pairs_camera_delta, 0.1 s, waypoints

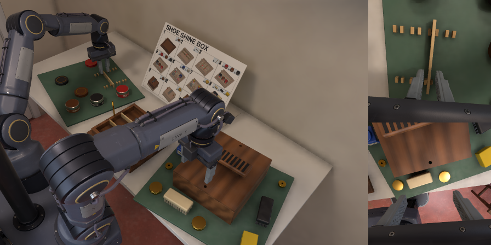R 34 123 869, -6 70 71, 68 55 -49, 80. L -359 -237 1444, -5 71 71, -82 37 -43, 20. Base. Camera 1825, 5 -70 -71

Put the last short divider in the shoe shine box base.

R: position x=+0 y=+0 z=+0 rotation rx=-0.1 ry=-0.2 rz=-0.4 | L: position x=+0 y=+7 z=+7 rotation rx=+0.3 ry=+0.0 rz=+0.1 | base forward=+0 left=+0 turn_left=+0.0
